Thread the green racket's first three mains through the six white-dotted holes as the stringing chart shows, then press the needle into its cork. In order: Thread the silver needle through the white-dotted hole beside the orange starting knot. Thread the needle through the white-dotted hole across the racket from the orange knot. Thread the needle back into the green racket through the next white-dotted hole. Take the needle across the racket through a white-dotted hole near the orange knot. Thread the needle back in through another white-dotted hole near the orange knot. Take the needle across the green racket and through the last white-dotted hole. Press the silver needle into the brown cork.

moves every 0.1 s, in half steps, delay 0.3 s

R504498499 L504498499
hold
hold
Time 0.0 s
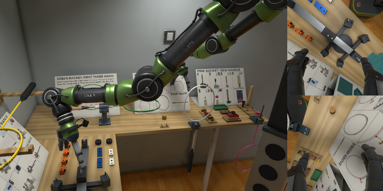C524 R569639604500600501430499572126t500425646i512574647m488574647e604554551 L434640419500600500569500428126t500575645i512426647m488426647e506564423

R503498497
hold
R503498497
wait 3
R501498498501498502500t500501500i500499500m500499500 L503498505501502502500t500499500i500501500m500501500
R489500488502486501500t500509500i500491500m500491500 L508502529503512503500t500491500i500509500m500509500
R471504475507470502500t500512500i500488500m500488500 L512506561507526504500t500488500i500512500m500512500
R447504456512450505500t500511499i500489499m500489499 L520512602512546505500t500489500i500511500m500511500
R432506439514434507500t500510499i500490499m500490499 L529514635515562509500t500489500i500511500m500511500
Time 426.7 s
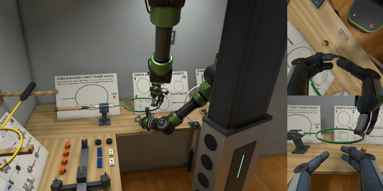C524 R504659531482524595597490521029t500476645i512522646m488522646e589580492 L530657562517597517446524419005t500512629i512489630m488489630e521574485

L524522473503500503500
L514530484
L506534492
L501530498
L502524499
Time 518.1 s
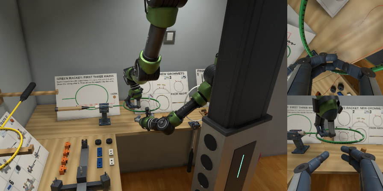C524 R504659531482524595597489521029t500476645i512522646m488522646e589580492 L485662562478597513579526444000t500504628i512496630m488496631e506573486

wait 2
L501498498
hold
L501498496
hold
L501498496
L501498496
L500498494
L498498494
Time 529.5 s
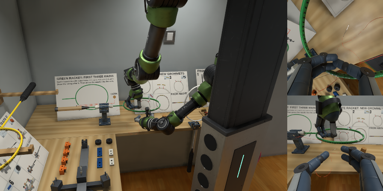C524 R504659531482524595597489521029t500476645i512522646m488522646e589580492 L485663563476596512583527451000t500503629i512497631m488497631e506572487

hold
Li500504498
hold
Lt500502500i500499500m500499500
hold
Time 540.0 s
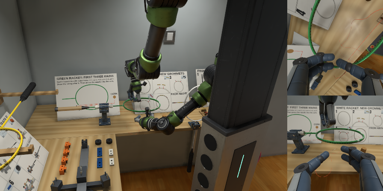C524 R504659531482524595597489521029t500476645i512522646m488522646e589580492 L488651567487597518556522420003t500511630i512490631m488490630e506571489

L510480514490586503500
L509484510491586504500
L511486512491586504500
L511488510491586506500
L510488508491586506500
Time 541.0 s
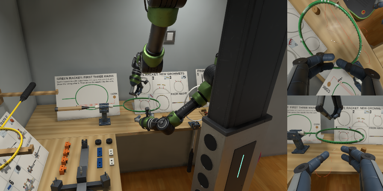C524 R504659531482524595597490521029t500476645i512522646m488522646e589580491 L493644572505599510443511419003t500511630i512490631m488490630e511567497

L505494505496586509500
L505494505500586508500
L507494502502586508500
L507494502502586508500
L507494502503586510500
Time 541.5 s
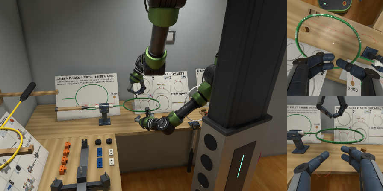C524 R504659531482524595597489521029t500476645i512522646m488522646e589580491 L494643573505600503407505464003t500511630i512490631m488490630e514569494

L505496503503586510500
L504498501503586510500
L504498501502586508500
L502498501504584507500
L502498501503576505500
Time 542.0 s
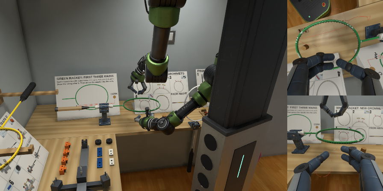C524 R504659531482524595597490521029t500476645i512522646m488522646e589580492 L495642573501600501401501516003t500511630i512490631m488490630e516575484

L502496501503562505500
L502496501503540503500
hold
hold
hold
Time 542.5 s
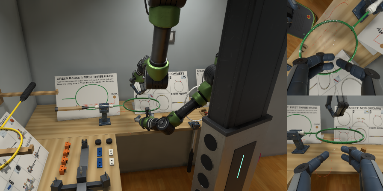C524 R504659531482524595597489521029t500476645i512522646m488522646e589580492 L495642574498600503427496568003t500511630i512490631m488490630e516578475

hold
hold
hold
L501500498
Re511510501 L501504498
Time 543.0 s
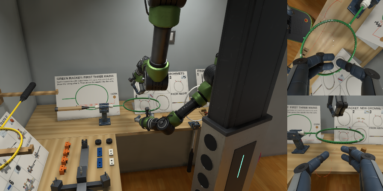C524 R504659531482524595597489521029t500476645i512522646m488522646e589580492 L495642574497600504434495575003t500511630i512490631m488490630e516579474

R502496499e524522504 L501514498e501514502
Re537536507 L502524499e501526502
Re546546509 L502534499e501534502
Re550554508 L502540499e501542502
Re550560508 L502546499e501548502
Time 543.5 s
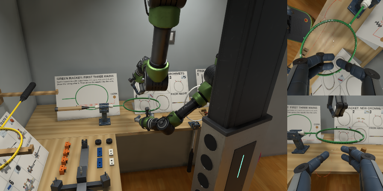C524 R504659531482524595597489521029t500476645i512522646m488522646e590581492 L495642574497600504434495575003t500511630i512490631m488490630e516580474

Re548562508 L502548499e501552502
R501498498e541560508 L501548498e501552502
Re534554506 L501546498e501548502
R501500498e528546505 L501540498e500542500
Re519534503 L501530498e501532502
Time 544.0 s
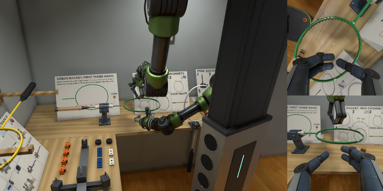C524 R504659531483525595597489520029t500476645i512522646m488522646e599591493 L495651574497600504434495575003t500511630i512490631m488490630e516588474

L502520499e501520502
hold
hold
hold
hold
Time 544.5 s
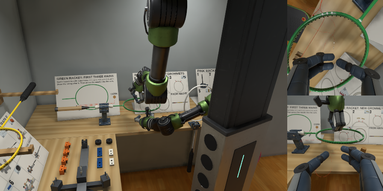C524 R504659531482525595597489521029t500476645i512522646m488522646e605600494 L495658574497600504434495575003t500511630i512490631m488490630e516595474

hold
hold
hold
hold
hold
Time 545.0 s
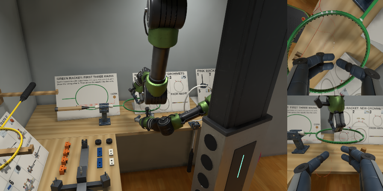C524 R504659531482524595597489521029t500476645i512522646m488522646e605600494 L495659574497600504434495575003t500511630i512490631m488490630e516596474

hold
hold
hold
hold
hold
hold
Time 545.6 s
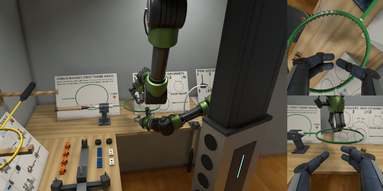C524 R504659531482524595597489521029t500476645i512522646m488522646e605600494 L495659574497600504434495575003t500511630i512490631m488490630e516596474

hold
hold
hold
hold
hold
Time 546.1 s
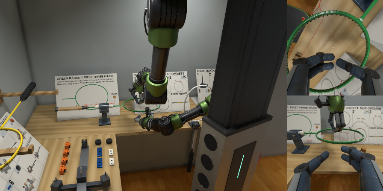C524 R504659531482524595597490521029t500476645i512522646m488522646e605600494 L495659574497600504434495575003t500511630i512490631m488490630e516596474

hold
hold
hold
hold
hold
hold
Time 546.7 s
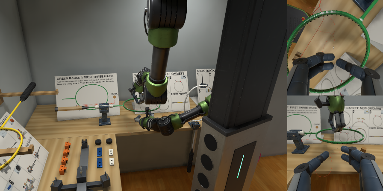C524 R504659531482524595597490521029t500476645i512522646m488522646e605600494 L495659574497600504434495575003t500511630i512490631m488490630e516596474

hold
hold
hold
hold
hold
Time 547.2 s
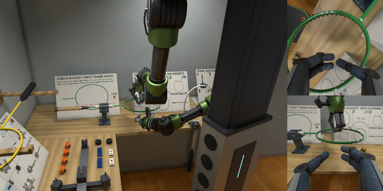C524 R504659531482524595597490521029t500476645i512522646m488522646e605600494 L495659574497600504434495575003t500511630i512490631m488490630e516596474

hold
hold
hold
hold
hold
hold
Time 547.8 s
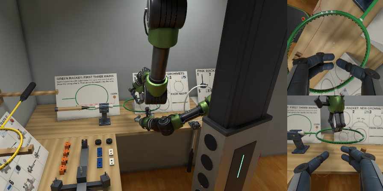C524 R504659531482524595597490521029t500476645i512522646m488522646e605600494 L495659574497600504434495575003t500511630i512490631m488490630e516596474

hold
hold
hold
hold
hold
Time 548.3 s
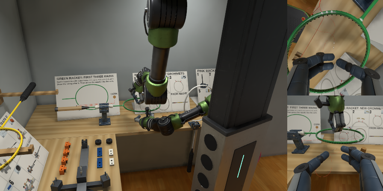C524 R504659531482524595597490521029t500476645i512522646m488522646e605600494 L495659574497600504434495575003t500511630i512490631m488490630e516596474

L499508498
L499520498
L501538498501500502500
L501552498499500502500
L502562499
L502566501
L501566502
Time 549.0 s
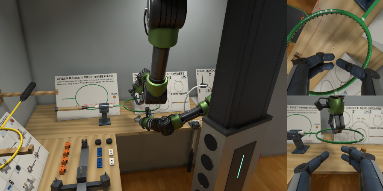C524 R504659531482524595597490521029t500476645i512522646m488522646e605600494 L495660574497600504434495575003t500511630i512490631m488490630e515596474

L500564500
L499558498
L501554498
L501548496
L501544496
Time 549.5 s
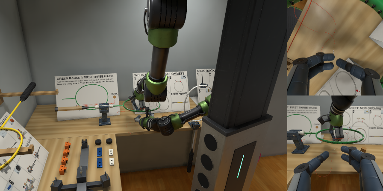C524 R504659531482524595597490521029t500476645i512522646m488522646e605600494 L495674575496600503434495575003t500511630i512490631m488490630e515594478

L501536496
L501528496
L501516496
L501508498
hold
